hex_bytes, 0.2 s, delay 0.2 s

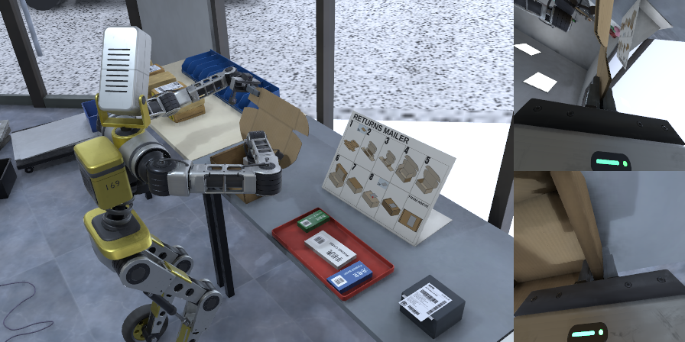R -78 1117 1501, -6 100 -4, 55 0 -84, 13. L -56 885 1814, 54 1 -84, 79 34 51, 2. Base. Camera 1948, -4 57 82, 100 7 0

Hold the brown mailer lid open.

800800800800800800E868047A17FD8007F49DFFFE800800800
